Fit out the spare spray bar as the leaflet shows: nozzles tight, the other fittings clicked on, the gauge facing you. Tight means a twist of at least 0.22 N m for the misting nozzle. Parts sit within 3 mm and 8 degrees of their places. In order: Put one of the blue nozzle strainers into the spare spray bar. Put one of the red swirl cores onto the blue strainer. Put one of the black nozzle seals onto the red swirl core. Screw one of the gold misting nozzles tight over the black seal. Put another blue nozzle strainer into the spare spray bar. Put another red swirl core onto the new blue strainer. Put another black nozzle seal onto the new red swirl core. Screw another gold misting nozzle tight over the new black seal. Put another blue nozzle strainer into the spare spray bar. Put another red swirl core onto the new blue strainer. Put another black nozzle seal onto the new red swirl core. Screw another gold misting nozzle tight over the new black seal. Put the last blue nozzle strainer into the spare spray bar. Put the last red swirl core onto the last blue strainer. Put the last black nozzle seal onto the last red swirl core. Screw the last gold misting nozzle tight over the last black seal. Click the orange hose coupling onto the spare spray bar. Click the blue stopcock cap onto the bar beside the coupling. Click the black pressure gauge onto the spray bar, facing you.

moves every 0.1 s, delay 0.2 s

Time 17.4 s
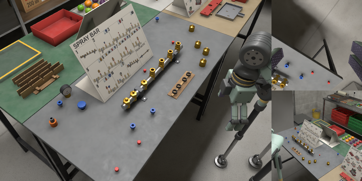C548 R565646359500600500502500400120e635627320

hold
B501500496
B504499487
B509498475
B513497462
B516495451
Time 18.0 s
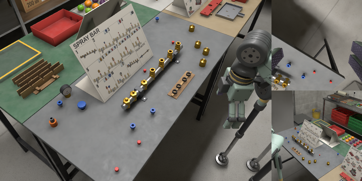C548 R562646364500600500498500400120e631627323

B520494440
B522494433
B524493427
B525493425
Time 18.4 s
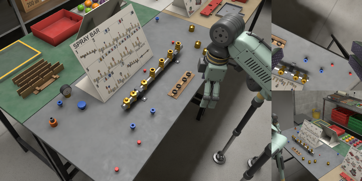C548 R549646388500600500482500402120e610627336

B524493425
B524493427
B522493433
B520494439
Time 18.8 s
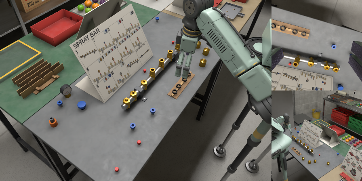C548 R538647422500600500460500408120e586627358

B517495448
B513497458
B510498469
B506499482
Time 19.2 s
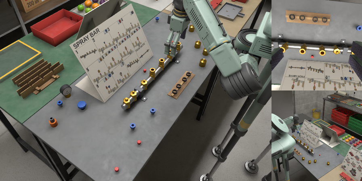C548 R536647448500600500446500416120e573627377

hold
hold
hold
hold
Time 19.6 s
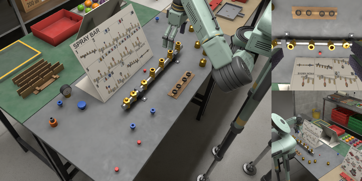C548 R536647453500600500443500418120e570627381

hold
R494504491500499500460e512495495
R486510480500498500460e520495491
R479516469500497500460e523500488
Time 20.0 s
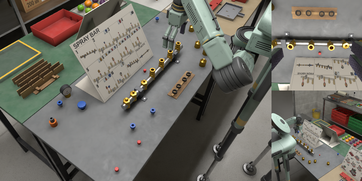C548 R535647452500600500444500417120e572627380

R476519463500496500460e521505487
R476520459500495500460e518509487
R476520456500494501460e521503489
R474519455500494501460e518503491
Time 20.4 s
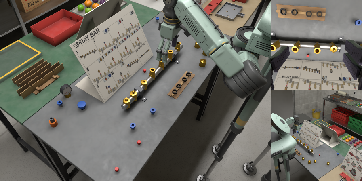C548 R525655436501600500449501414094e581628375

R473518455499494501460e509509493
R472521455499493501466e503515493
R472523456500493501500e500515494
R472524455500493501500e498515495
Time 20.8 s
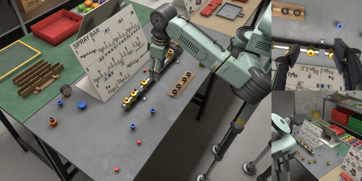C548 R514663417500600500457500410057e585632371

R472523456499493500500e497512497
R472523456499493500500e497500501
R472524455499493501500e495499502
R472527458499494501500e491508501
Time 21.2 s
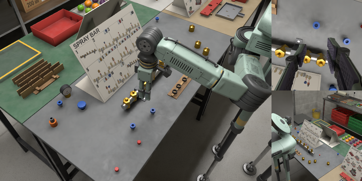C548 R502674398501600501466501406042e584636370

R473530463499496501500e487515501
R481528475499497501500
R490523486499497501500
R496512495
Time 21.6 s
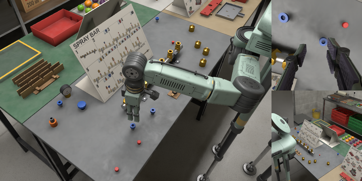C548 R492685382501600501473501404041e579641371

hold
R499500500
hold
R500502500
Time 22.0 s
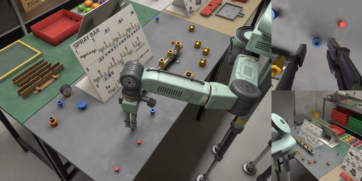C548 R491689381500600500474500403041e579643370

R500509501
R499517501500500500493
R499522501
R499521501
